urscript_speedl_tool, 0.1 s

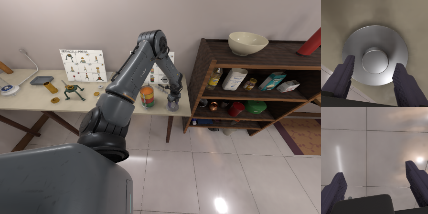R 451 752 -253, 0 100 0, 17 0 -98, 94. L 106 699 573, 0 100 0, 87 0 50, 60. Base. Head 80 52. Camera 1520, 0 79 61, 100 0 0

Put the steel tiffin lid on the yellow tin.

speedl(in_tool([0.000, 0.000, 0.000, 0.00, 0.00, 0.00]), a=5) # right
rq_move(0) # right
speedl(in_tool([0.005, 0.003, 0.012, 0.00, 0.00, 0.00]), a=5) # left
rq_move(92) # left
set_base([0.000, 0.000, 0.00])
set_head([0.00, 0.00])
